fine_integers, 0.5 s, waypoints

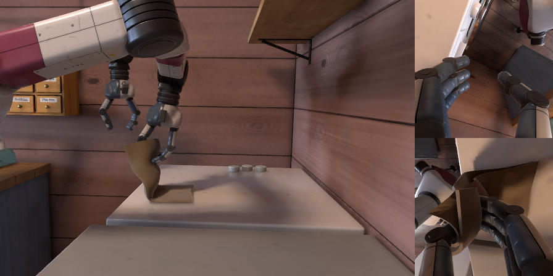R 532 -205 102, -13 11 -99, 73 -66 -17, 4, tips 0 -22 144, 23 -4 145, 0 0 145, -23 -3 145. L 555 52 171, 0 0 -100, -94 35 0, 44, tips 0 32 145, 23 -30 146, 0 -30 146, -23 -31 146. Camera 47 -947 262, 66 74 -12, 75 -66 2
53175,-20548,10227,-27284,-12124,1175,391,0,-2210,14433,2303,-374,14471,0,-50,14524,-2303,-294,14457,55457,5224,17129,-17926,25791,37,4444,0,3216,14486,2303,-3030,14626,0,-2998,14630,-2303,-3056,14643

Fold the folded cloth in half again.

56269,-22421,8113,-23934,-11084,3093,0,0,6,13444,2303,-1191,14035,0,-1199,14032,-2303,-1120,13977,55454,5214,17136,-17933,25793,50,4534,0,3323,14475,2303,-3037,14620,0,-3010,14616,-2303,-3026,14598
